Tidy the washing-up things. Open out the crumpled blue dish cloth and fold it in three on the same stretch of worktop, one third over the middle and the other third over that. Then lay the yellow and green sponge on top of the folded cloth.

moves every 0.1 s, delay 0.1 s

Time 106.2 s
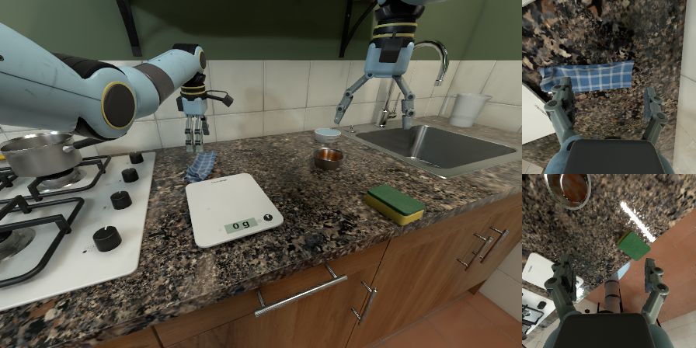C528 R556523357500600500591500459104e553468277 L451549403498600510508491599104e442506319 E524529

L504491490498531501500
L503492489498530502500
L503492489498530501500
L504492490498530501500
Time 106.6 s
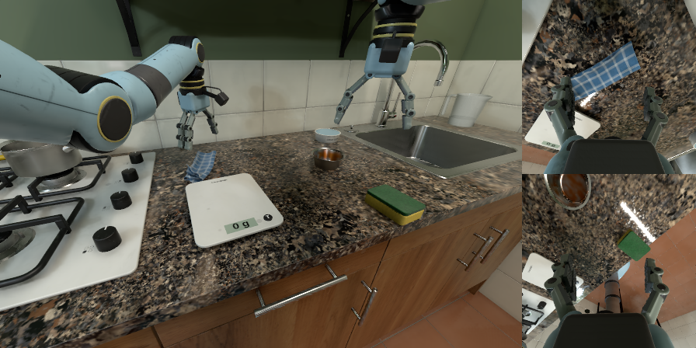C528 R556523357500600500591500459104e553468277 L453546398499600508552494585104e441509317 E524529

L502494493498521501500
hold
L500499499500501500500
L500499499500500500500
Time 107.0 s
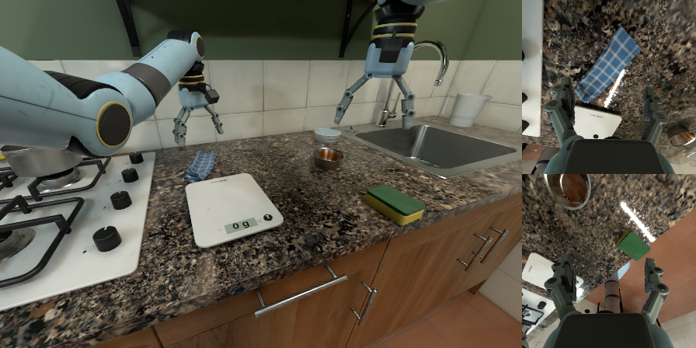C528 R556523357500600500591500459104e553468277 L454544395500600505576496565104e441510317 E524529

L500500499500500500460
L499501498499497500460
L498504495498493501460
L498505493498491501500
